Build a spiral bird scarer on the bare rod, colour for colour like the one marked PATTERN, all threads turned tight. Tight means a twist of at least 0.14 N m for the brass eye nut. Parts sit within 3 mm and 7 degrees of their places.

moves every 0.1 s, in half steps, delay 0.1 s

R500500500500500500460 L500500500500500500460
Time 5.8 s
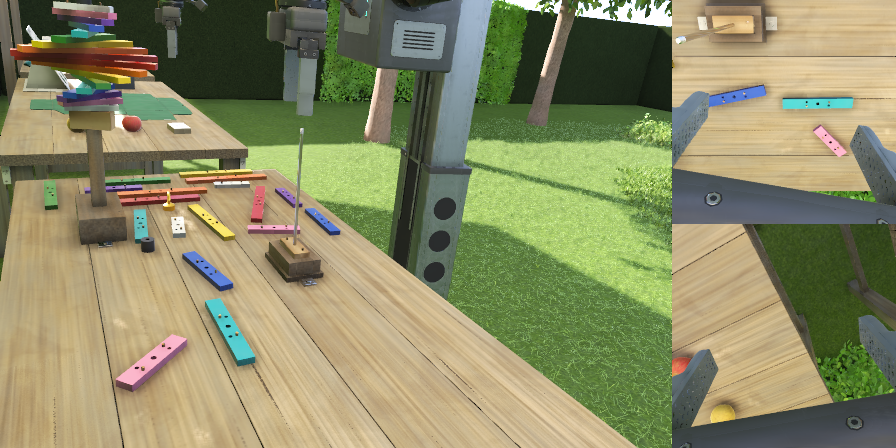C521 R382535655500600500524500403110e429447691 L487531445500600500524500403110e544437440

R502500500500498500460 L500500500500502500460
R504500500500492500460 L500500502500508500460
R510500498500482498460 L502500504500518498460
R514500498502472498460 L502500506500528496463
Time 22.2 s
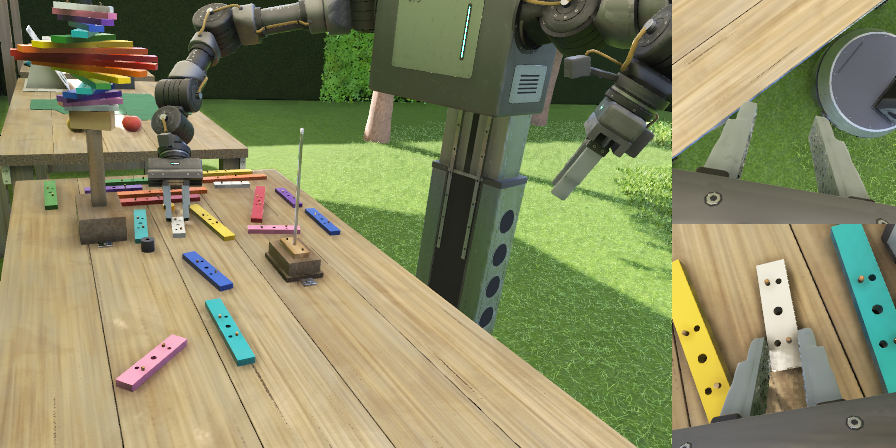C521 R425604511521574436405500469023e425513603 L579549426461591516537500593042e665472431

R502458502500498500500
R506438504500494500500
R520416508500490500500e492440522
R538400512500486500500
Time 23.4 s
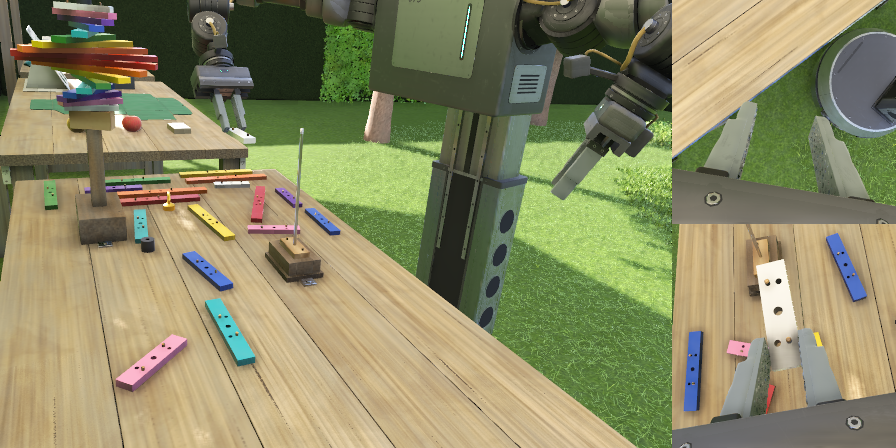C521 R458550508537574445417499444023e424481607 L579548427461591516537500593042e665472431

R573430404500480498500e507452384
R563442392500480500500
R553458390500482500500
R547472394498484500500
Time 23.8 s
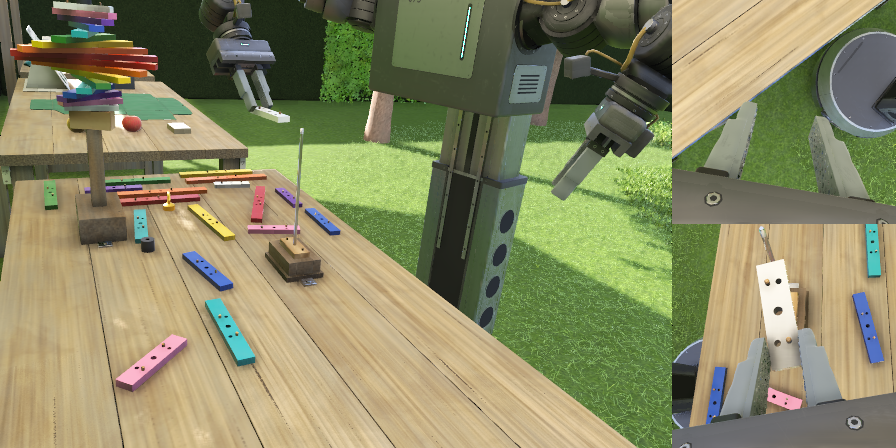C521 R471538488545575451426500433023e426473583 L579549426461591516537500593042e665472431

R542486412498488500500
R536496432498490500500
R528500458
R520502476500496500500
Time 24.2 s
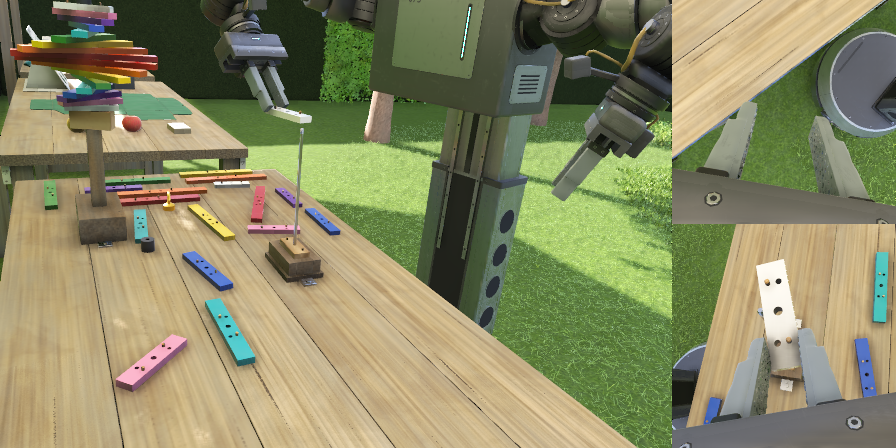C521 R478537473548575454431500428023e430473567 L579549426461591516537500593042e665472431

R510502492
hold
R500500500
hold
hold
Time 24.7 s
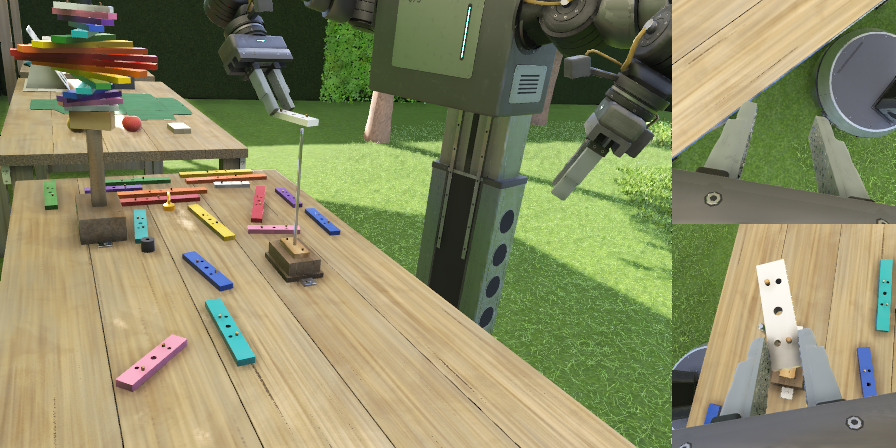C521 R480537472549575455432500427023e431473565 L579549426461591516537500593042e665472431

R512504514
R522510526
R520514524
R510516514
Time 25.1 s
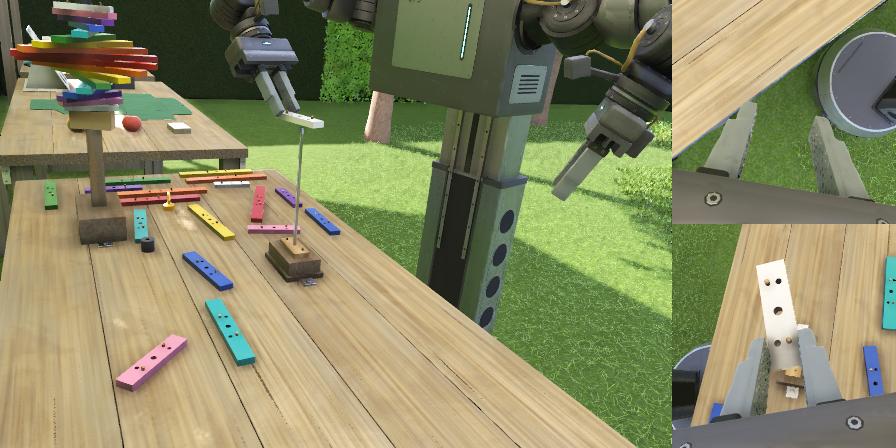C521 R483539475548575454432500427023e430474566 L579549426461591516537500593042e665472431

R504518504
R500524500
R500538498e498520494
R500556500e498530492
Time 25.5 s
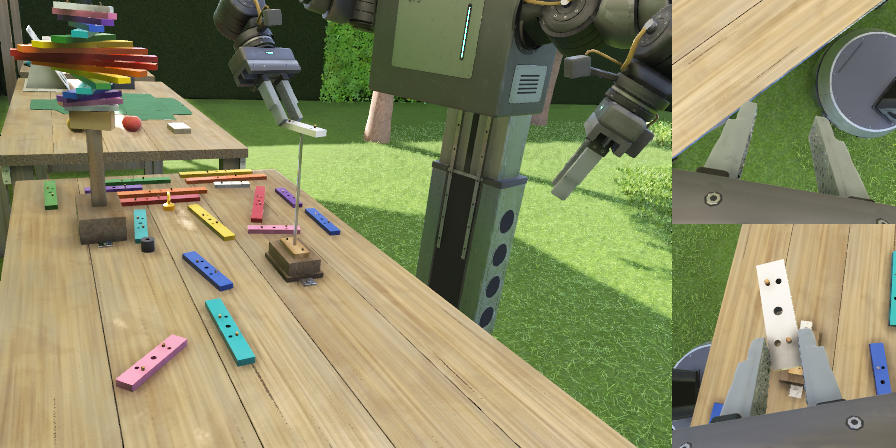C521 R483544476549575455432500427023e430477566 L579549426461591516537500593042e665472431

R500578502e496548492
R498592500498500500500e496560492
R500600500e500566488
R500600500
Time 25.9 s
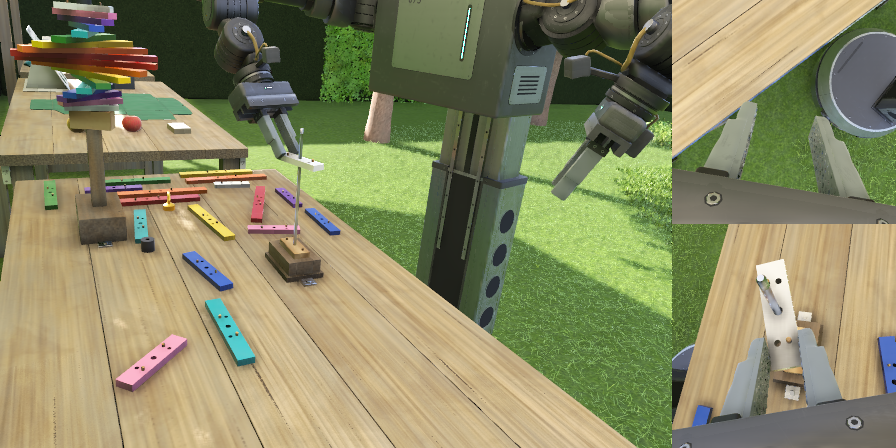C521 R483561476549574454432500427023e430488564 L579549426461591516537500593042e665472431

R500600502
R500602502
R500600500
R500594500
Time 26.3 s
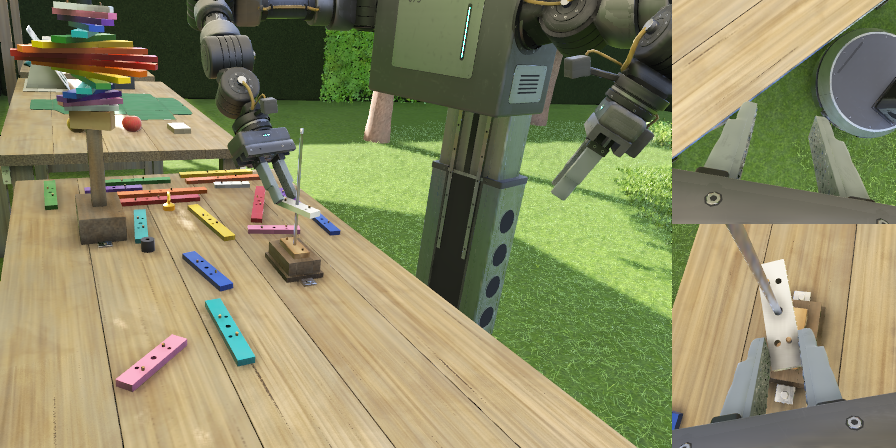C521 R483582476549574454432500427023e431502561 L579549426461591516537500593042e665472431

R500574502
R500546500500500500500
R500522500
R500512500500500500519
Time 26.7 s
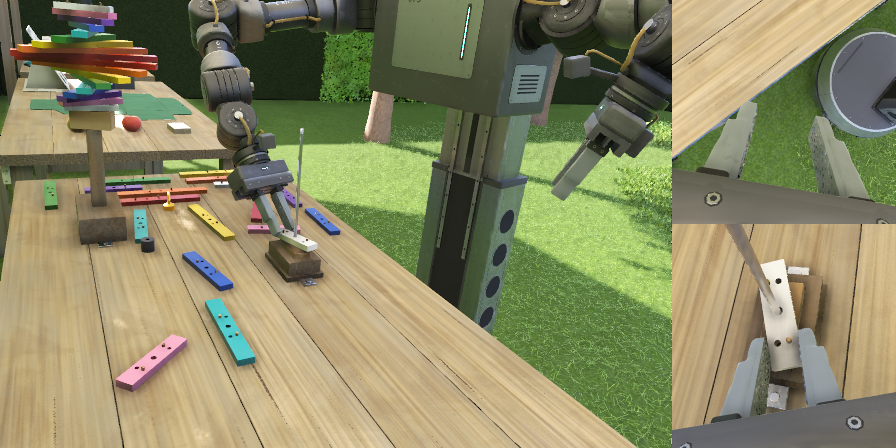C521 R483592476549574454432500427023e433509560 L579548426461591516537500593042e665472431

hold
hold
hold
R500498500
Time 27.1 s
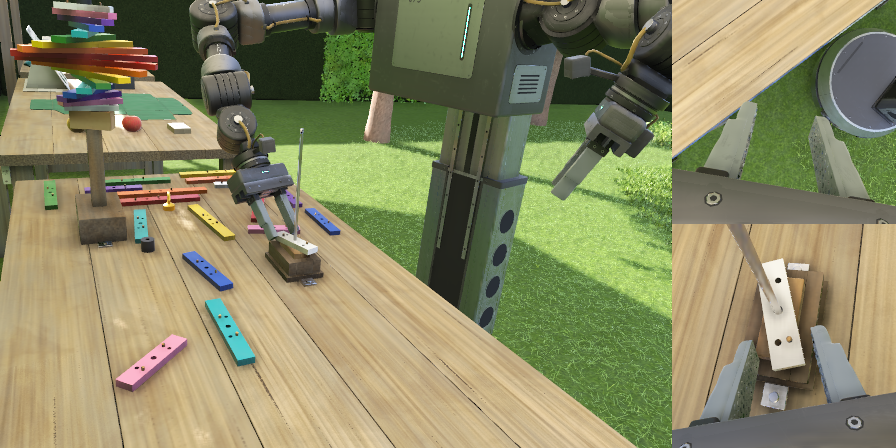C521 R483594476549574454432500427042e433510560 L579549426461591516537500593042e665472431

hold
hold
hold
hold
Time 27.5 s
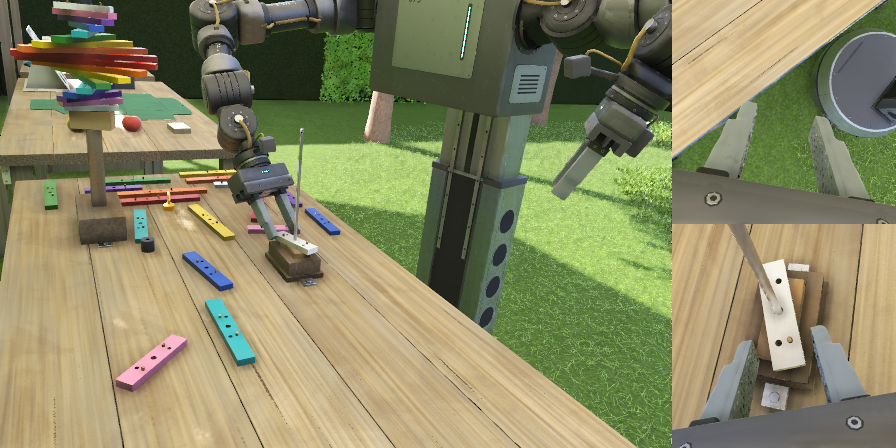C521 R483593476549574454432500427042e433510560 L579548426461591516537500593042e665472431

R500490500
R498478504
R492466522500502500500
R486464548500506500500
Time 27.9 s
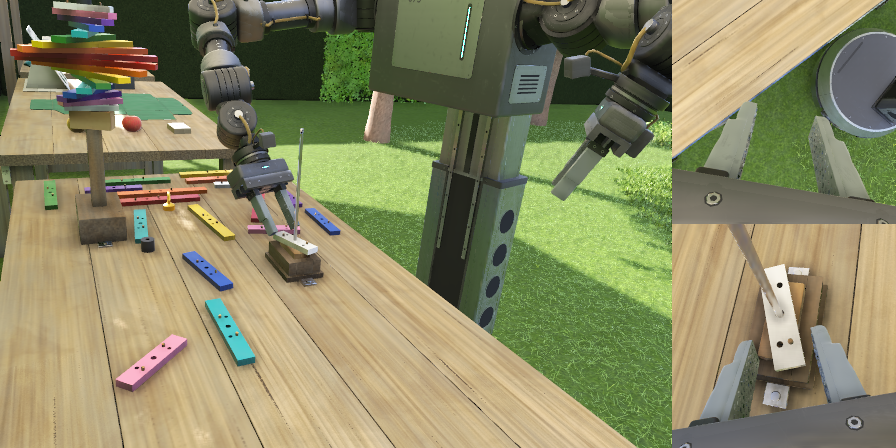C521 R482590477549574454432500427042e432508562 L579549426461591516537500593042e665472431

R484468584500510500500e466470584
R483474614500512500500
R485482632500514500500
R487486636500514498500
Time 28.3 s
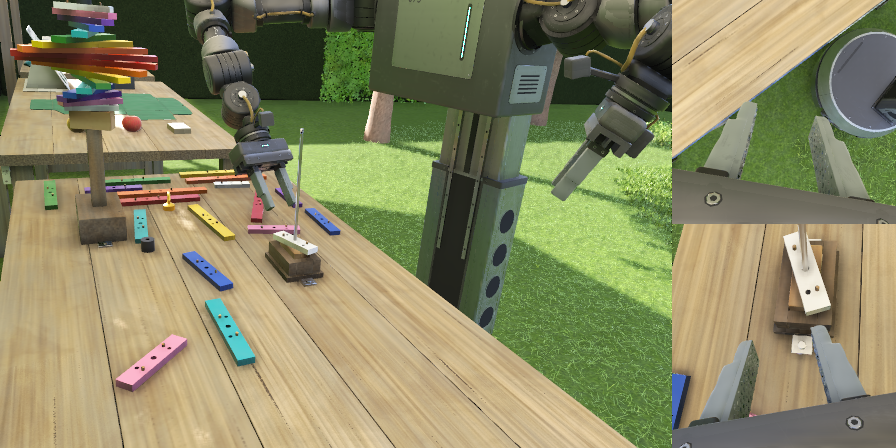C521 R479584498544574450426499433042e425503583 L579549426461591516537500593042e665472431

R489494636500514498500
R491498638500514500500e499494648
R493502638500514500500
R493504638502514500500
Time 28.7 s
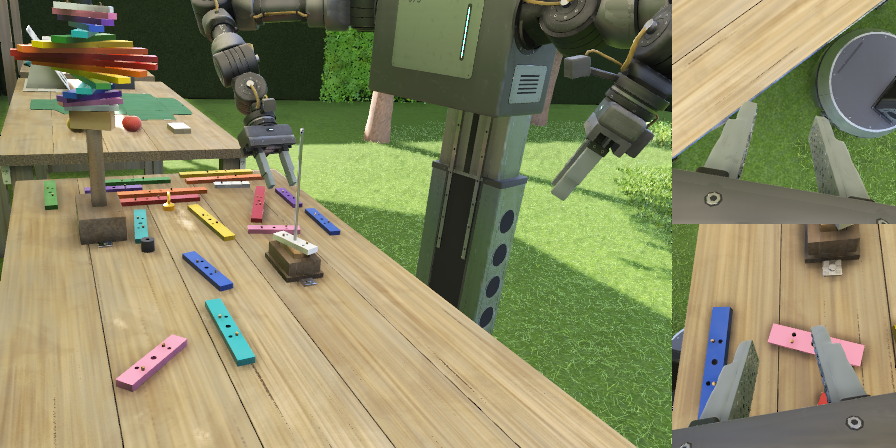C521 R477583525539574445419499441042e425502613 L579549426461591516537500593042e665472431

R493510638502514498500
R493516636500514500500
R493522630500512500500
R493526626500512500500
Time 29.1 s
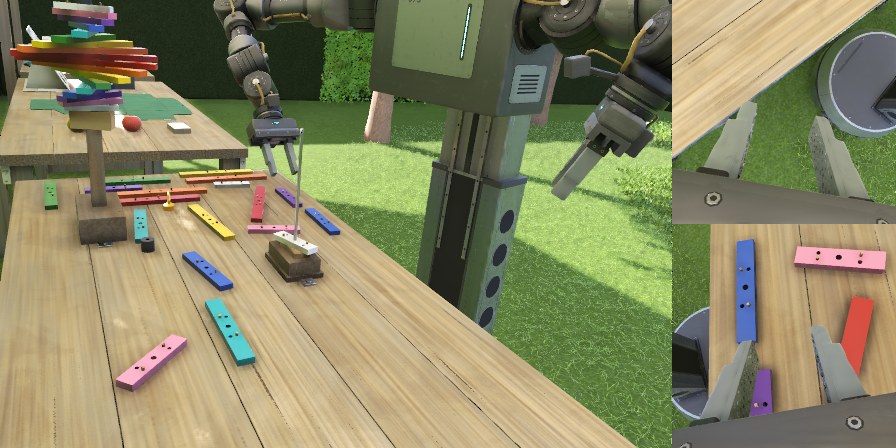C521 R476586552534574442414499449042e435502644 L579548427461591516537500593042e665472431

R493530608500512500500
R496532586500510500500
R496526556502506500500
R496520534
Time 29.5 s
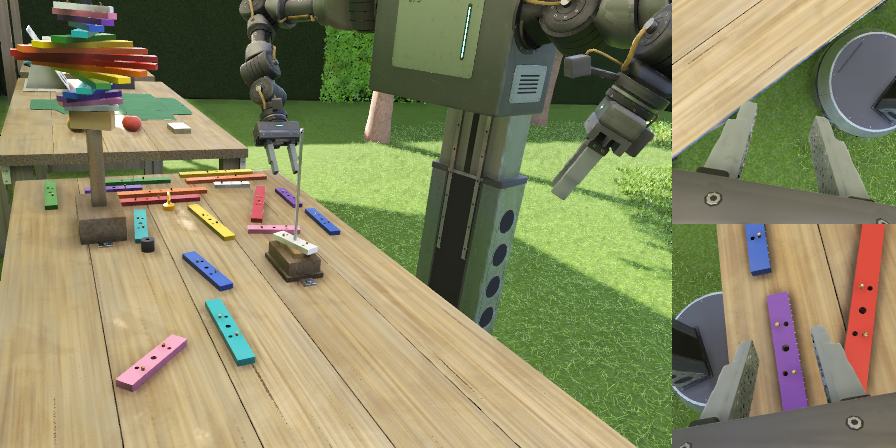C521 R475592571530574440411499455042e447500661 L579548427461591516537500593042e665472431

hold
R500504504
R500500500500502500500
hold
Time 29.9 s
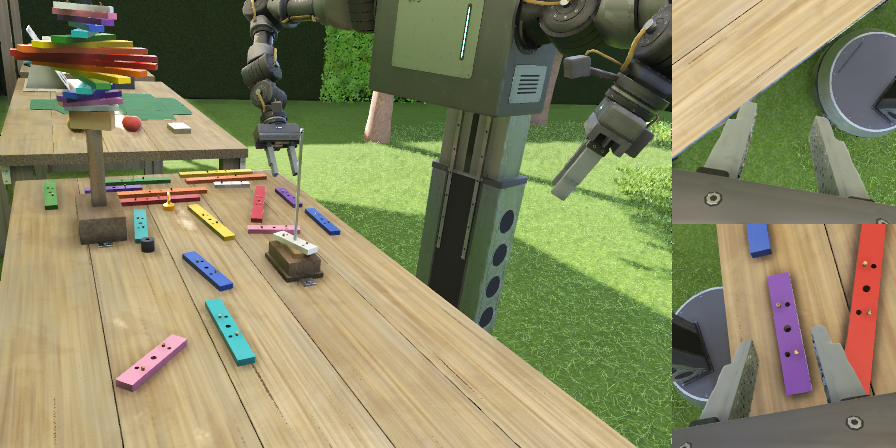C521 R475593572529575440410500456042e447500661 L579549426461591516537500593042e665472431

hold
hold
L496502502502498500500
L492506502504496502500
L486512504506494504500e496526492
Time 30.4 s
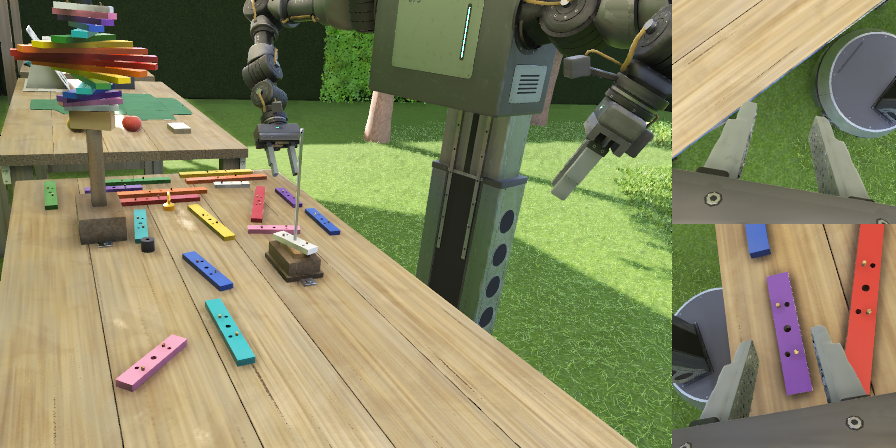C521 R475593572529575440410500456042e448500662 L579549427461591516537500593042e665472431

L480516506508490504500e496536488
L470520510512486506500e492544486
L464522514514486506500e488554482
L454526518516484506500e484564476
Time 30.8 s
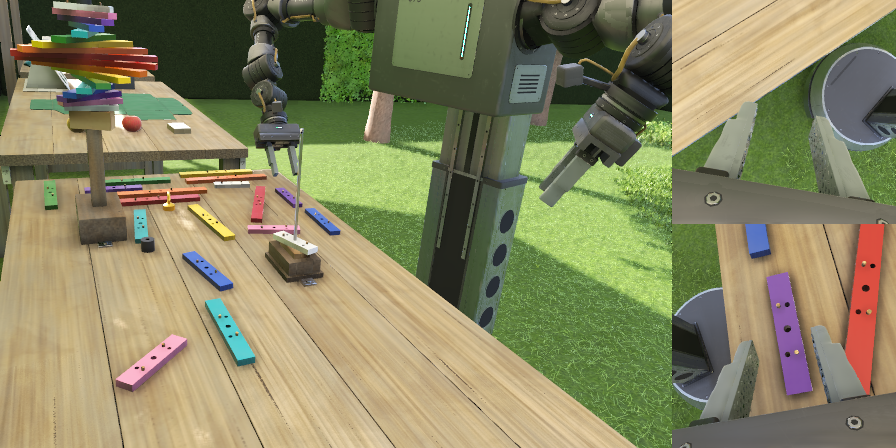C521 R475593572529575440410500456042e448501662 L574552428457588519529494595042e663482427

L444526522518482506500e474568474
L436530526522482506500e466576472
L428528534524482506500e454580468
L416526540526484504500e440580466
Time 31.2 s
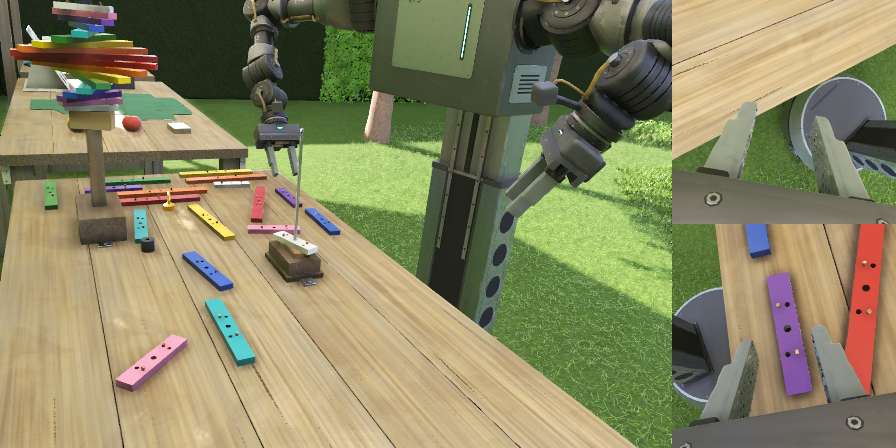C521 R475593572529575440410500456042e448500661 L562558433450583525518482597042e657497422

L408524548526486502500e426576464
L402520555526486500500e414578466
L398516563526488498500e400572467
L394510573526490496500e384564469
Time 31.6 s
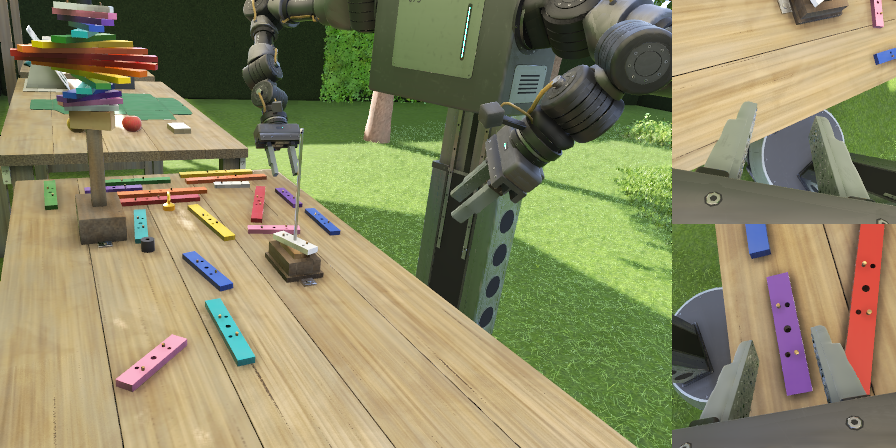C521 R475593572529575440410500456042e448500661 L546562441447578533510466594042e644509416

L390504581522494494500e370546469
L392498587520496492500e358538477
L396494593516496490500e350522483
L401490601512498488500e338508493
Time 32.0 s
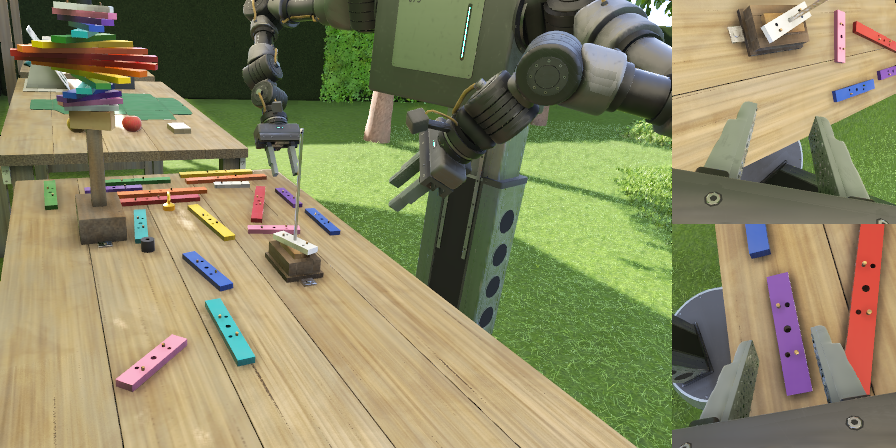C521 R475593572529575440410500456042e448500662 L522563460449573544503450586042e611520410

L409488604506500486500e334490501
L419486604502500486500e338474511
L429488602496500486500e338460523
L439488596490500486500e344448533
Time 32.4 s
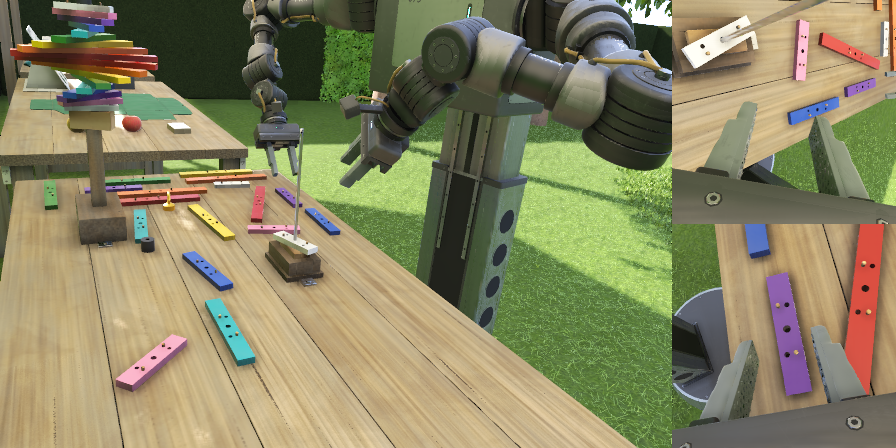C521 R475593572529575440410500456042e447500661 L504561481456576547497446584042e578516412

L448490592486498488500e350434543
L456494584482496490500e358428557
L464498574480496492500e374424563
L470500564478496494500e386424573
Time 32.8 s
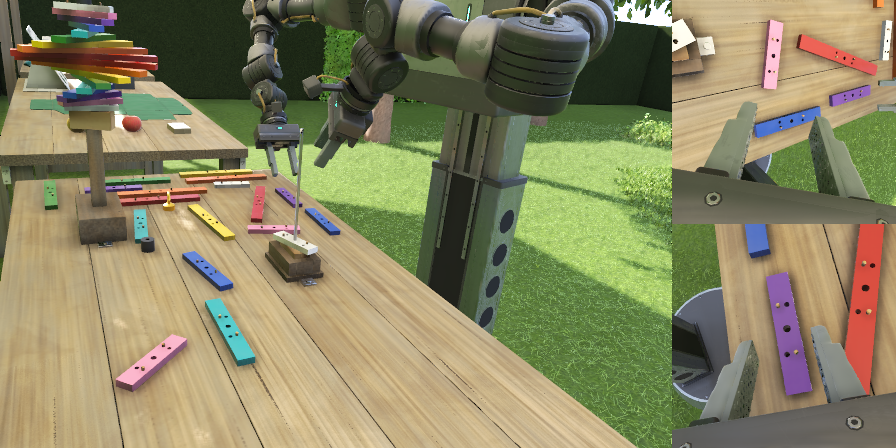C521 R475593572529575440410500456042e447500661 L494560498462584538492456590042e549502423

Re502502502 L474502554476494496500e398420579
L478502544474494500500e406422585
L480504534472494502500e422422586
L482502526474494506500e434428588
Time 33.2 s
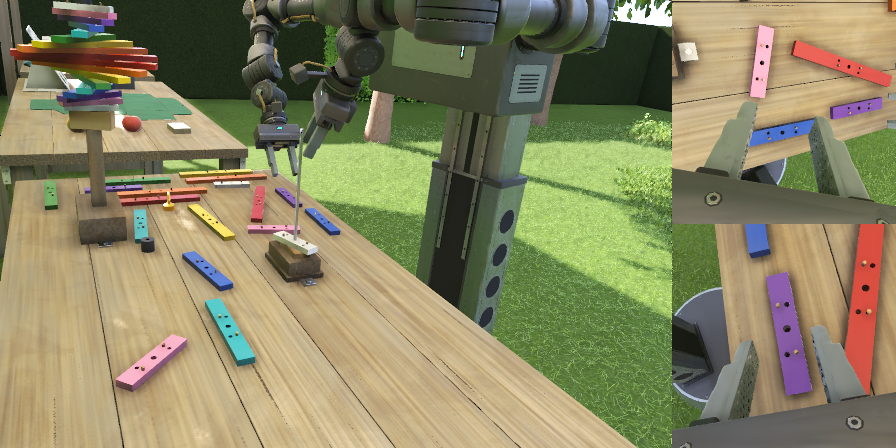C521 R475593572529575440410500456042e448500661 L488560509462590521488472595042e530487439

L484504520476492508500e446436584
L484502514476492508500e454440582
L484502508478494508500e462450580
L486500504480496508500e472458568
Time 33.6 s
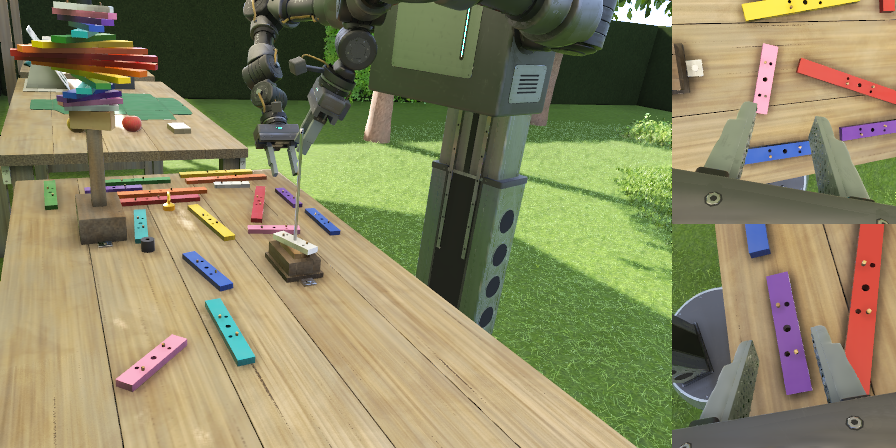C521 R475593572529575440410500456042e448500662 L485561513458590504484488598042e521475456

L488498502484496508500e480466556
L490498500488496508500e484474552
L492498498490498508500e488480542
L494498500492498506500e492484530
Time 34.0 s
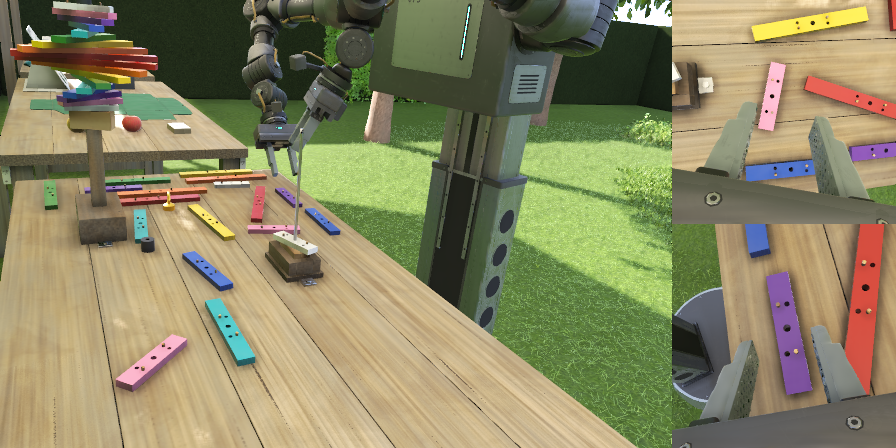C521 R475593572529574440410500456042e448500662 L482561513453588494482497598042e518470464

hold
hold
L500500498
hold
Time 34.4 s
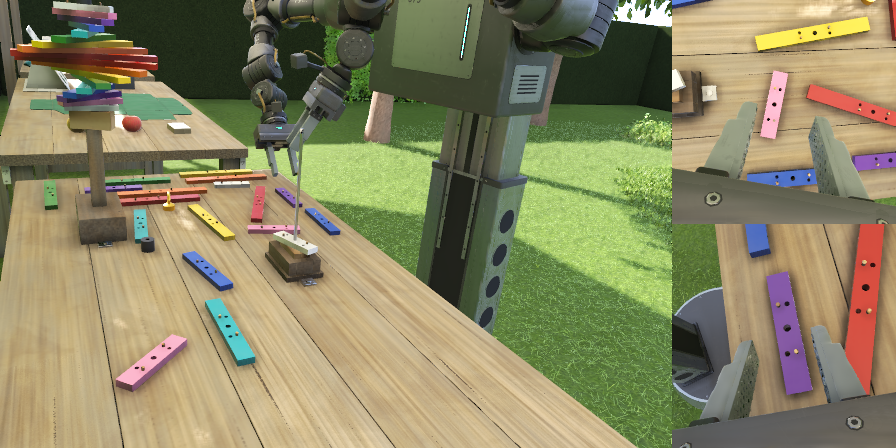C521 R475593572529575440410500456042e448501662 L482561513451587491481500598042e517468468

hold
hold
L500510502
L502524500
